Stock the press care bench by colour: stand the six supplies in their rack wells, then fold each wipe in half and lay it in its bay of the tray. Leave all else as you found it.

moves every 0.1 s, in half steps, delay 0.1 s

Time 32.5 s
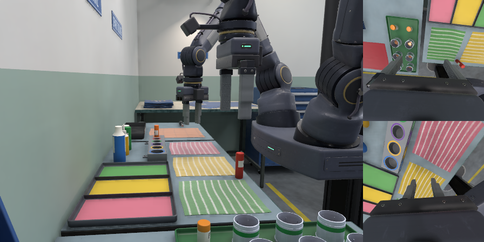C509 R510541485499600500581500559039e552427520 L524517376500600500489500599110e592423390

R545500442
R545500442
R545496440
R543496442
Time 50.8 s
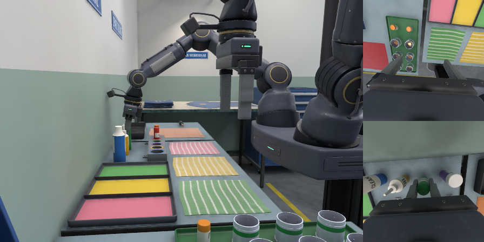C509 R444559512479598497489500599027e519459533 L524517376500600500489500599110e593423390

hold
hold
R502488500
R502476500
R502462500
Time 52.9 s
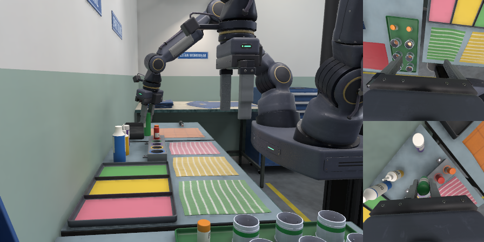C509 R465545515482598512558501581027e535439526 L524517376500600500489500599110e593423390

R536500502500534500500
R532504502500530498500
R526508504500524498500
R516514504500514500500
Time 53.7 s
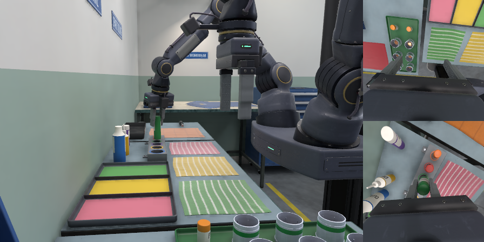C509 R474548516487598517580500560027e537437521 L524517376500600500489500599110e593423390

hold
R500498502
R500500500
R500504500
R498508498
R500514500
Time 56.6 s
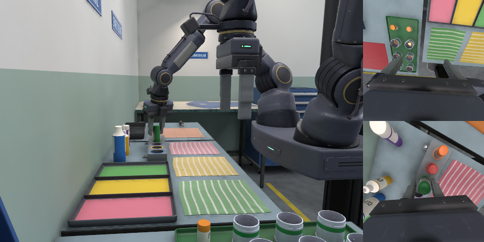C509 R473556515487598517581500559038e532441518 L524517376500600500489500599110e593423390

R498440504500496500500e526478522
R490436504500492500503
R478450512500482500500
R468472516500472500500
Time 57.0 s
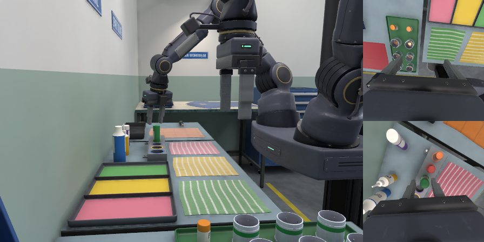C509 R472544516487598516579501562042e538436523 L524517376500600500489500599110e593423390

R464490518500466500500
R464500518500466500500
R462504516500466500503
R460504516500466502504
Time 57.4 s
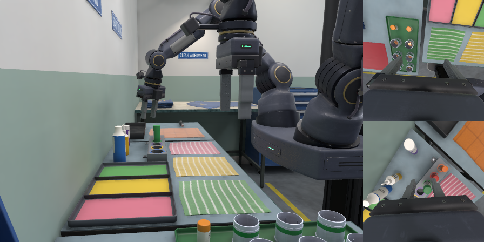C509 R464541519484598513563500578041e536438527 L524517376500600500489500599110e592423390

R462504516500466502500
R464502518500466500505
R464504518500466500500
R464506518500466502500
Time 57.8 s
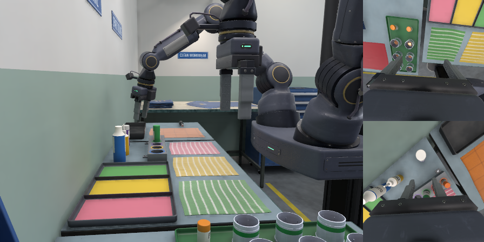C509 R456542522481598508541500591046e532443532 L524517376500600500489500599110e593423390

R464506516500466502500
R464504514500466500503
R462504516500466500500
R464504516500468500500
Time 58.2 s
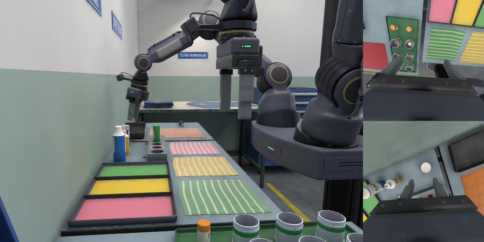C509 R447544526479598503516500599049e528449537 L524517376500600500489500599110e593423390

R468502516500472502500
R474502512500476502500
R482502508500482500500
R488500504500488500504
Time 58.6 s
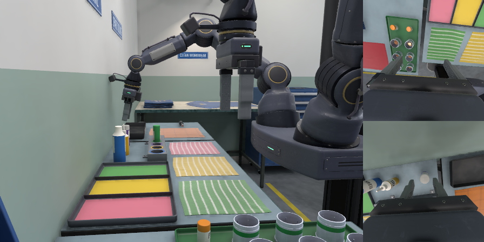C509 R440545529479598499495500600049e524455541 L524517376500600500489500599110e593423390

R494500502500494500500
hold
hold
R502498500500500502497
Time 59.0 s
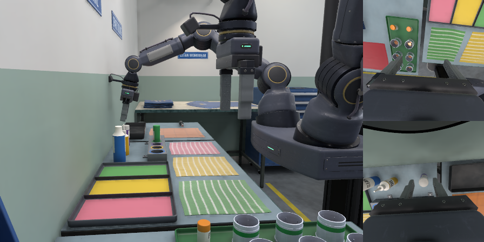C509 R438545529479598497489500599053e522458541 L524517376500600500489500599110e593423390

hold
hold
hold
R502508500
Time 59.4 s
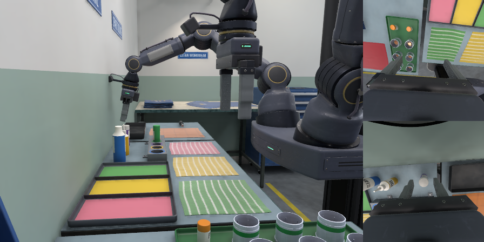C509 R438545529479598497489500599050e523457541 L524517376500600500489500599110e593423390

R504518500500500500497
R504532498
R504542498
R504548498500500498500
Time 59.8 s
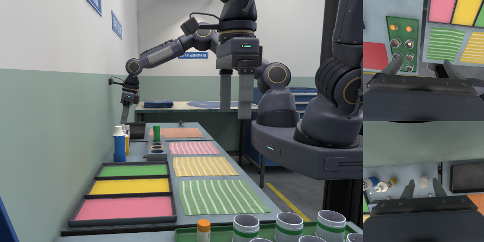C509 R438549529479598497489500599047e522459541 L524517376500600500489500599110e593423390

R504546500
R502534500
R502524500
R502512500
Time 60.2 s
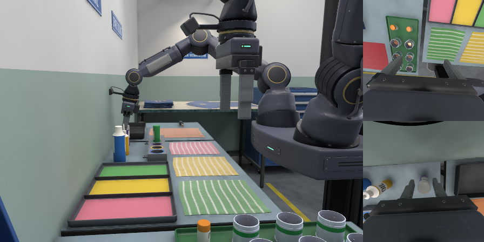C509 R439558529480598497489500599047e519463541 L524517376500600500489500599110e593423390

hold
hold
R502498500500500502496
hold
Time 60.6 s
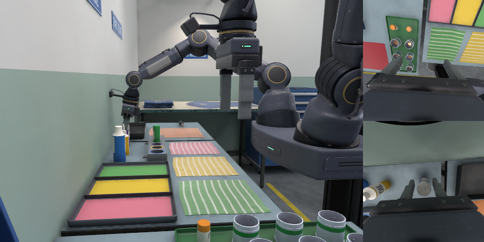C509 R439560529480598497489500599047e519464541 L524517376500600500489500599110e593423390

R502498500500500500500
hold
R502498500500500500496
hold
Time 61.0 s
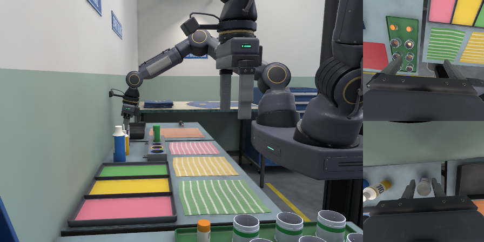C509 R439560529479598497489500599039e519464541 L524517376500600500489500599110e593423390

R502498500500500500496
hold
R502498500500500500496
hold
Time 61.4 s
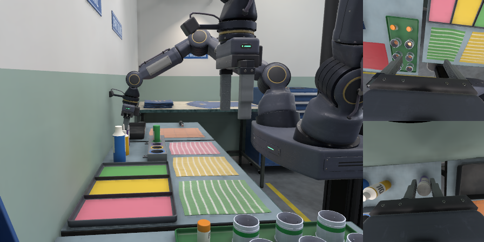C509 R439560529479598497489500599031e519464541 L524517376500600500489500599110e593423390

R502498500500500500496
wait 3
R502498500500500500496
hold
hold
R502488500
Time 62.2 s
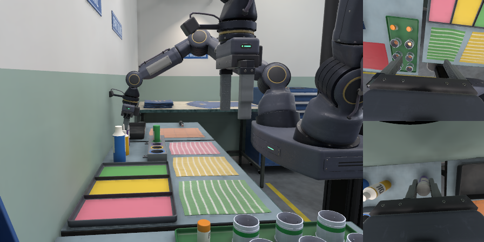C509 R439560529480598497489500599030e519464541 L524517376500600500489500599110e593423390

R502476500
R502462500
R504452498500502500500
R510444494500506500500
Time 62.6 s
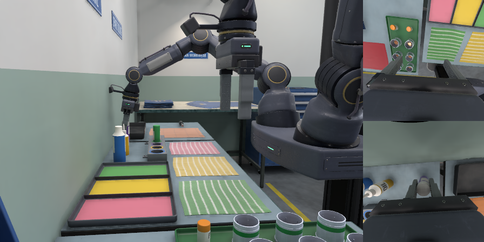C509 R439555529480598498489500599030e520462541 L524517376500600500489500599110e593423390

R518444490500512500500
R528462484500522500500
R536486476500530500500
R538496472500534500500e516472480
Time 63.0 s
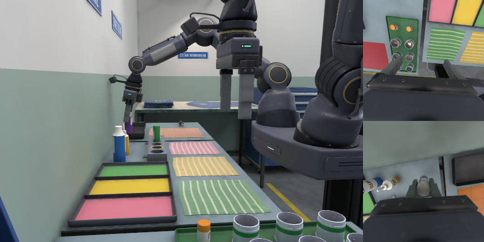C509 R443546526479598500501500600030e524454539 L524517376500600500489500599110e593423390

R542498470500536500500
R544500472500534500500
R546502470500534500500
R544500470500534500500
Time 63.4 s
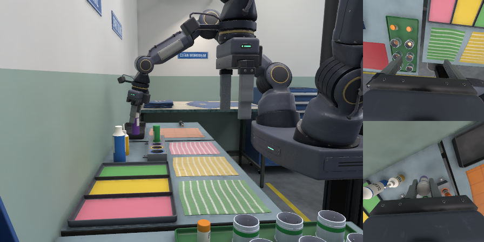C509 R452546520480598505527500596030e528448534 L524517376500600500489500599110e593423390

R544498470500534500500
R542498472500534498500
R542498472500536498500
R542498474500534500500
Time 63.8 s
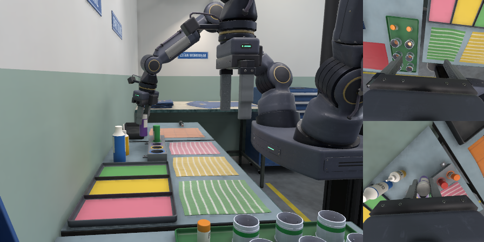C509 R461546514482598510550500586030e532442527 L524517376500600500489500599110e593423390

R546498472500534500500
R544498472500534500500
R542498470500534500500
R536502474500530500500
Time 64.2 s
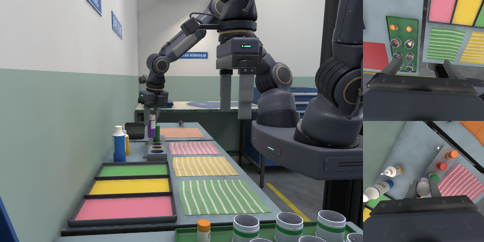C509 R470546508485598515571500571030e535439520 L524517376500600500489500599110e593423390

R530508482498524500500
R518516492498514500500
R506520498500506500500
R504514500
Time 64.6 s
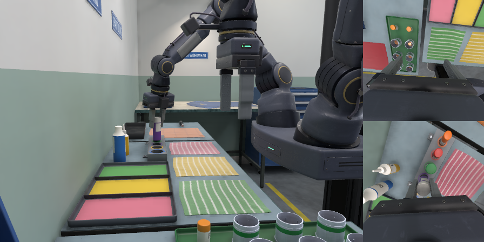C509 R475548504487598516580501559030e537437515 L524517376500600500489500599110e593423390

hold
hold
hold
R500500502
R500502502
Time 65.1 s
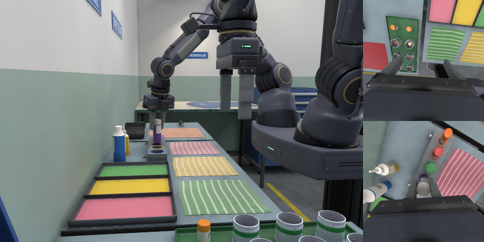C509 R475549504488598516581500559030e536438514 L524517376500600500489500599110e593423390

R500506500
R500510500
R500516500
R500520502
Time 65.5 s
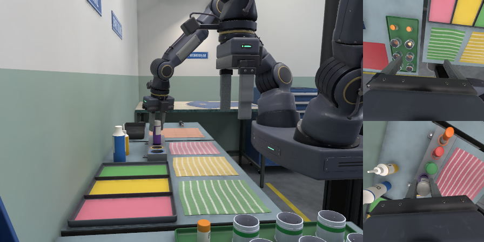C509 R475551504488598516581500559030e535439514 L524517376500600500489500599110e593423390

R500522502
R502522502
R502518500
R502516500
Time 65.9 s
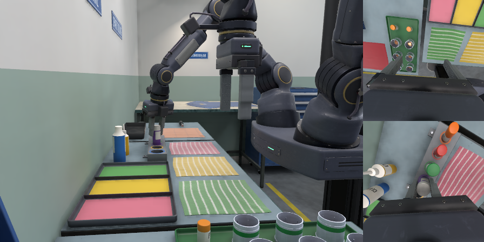C509 R474556504488598516581500559030e533441512 L524517376500600500489500599110e593423390

R502512500
R502508500
R502504500
hold
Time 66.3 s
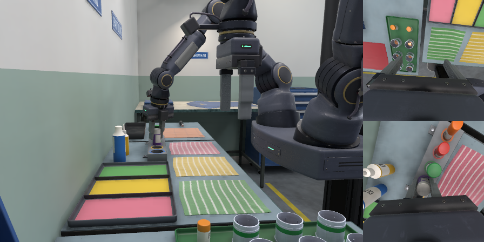C509 R474559504488598516581500559030e531443511 L524517376500600500489500599110e593423390

hold
R502504502
R502506502500500500515
R502506502500500500511
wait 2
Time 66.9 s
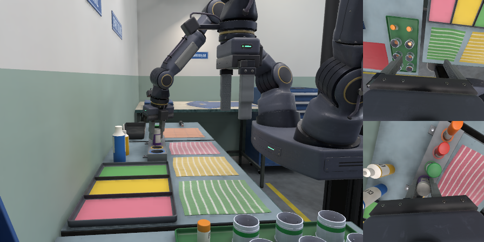C509 R474559504488598516581500559030e531443511 L524517376500600500489500599110e592423390

hold
hold
R502498500
hold
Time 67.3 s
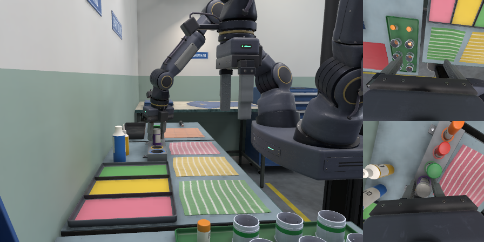C509 R474560504488598517581500559041e531443511 L524517376500600500489500599110e593423390

hold
R502488500
R502478500
R502464500
R502454502
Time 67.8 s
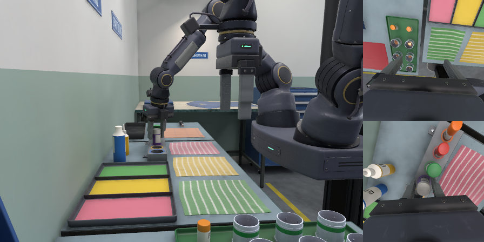C509 R474558504488598517581500559041e532442512 L524517376500600500489500599110e593423390

R502444504
R498438502500498500505
R490442498500488500500
R480454496500478500503
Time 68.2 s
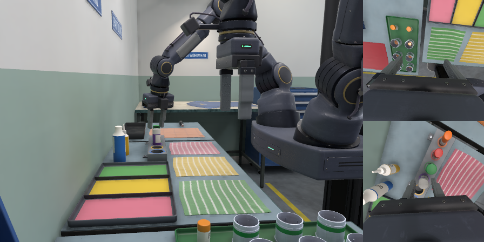C509 R474546504487598516580500559041e537437515 L524517376500600500489500599110e593423390

R472474494500472500500
R468488492500470500500
R470496494500470500500
R470498494500468500500
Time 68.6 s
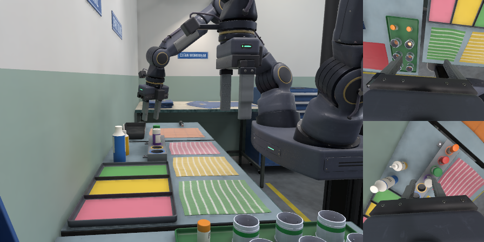C509 R468540503485598514568500574044e537437517 L524517376500600500489500599110e593423390

R470500492500468502500
R472500490500468502503
R474498490500468500500
R472498492500468500504
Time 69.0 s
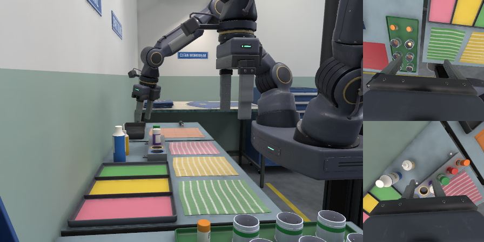C509 R462540501482598510548500588044e534440519 L524517376500600500489500599110e593423390

R472500494498470500500
R472500494498470502500
R472500492500468502500
R472500490500468500500
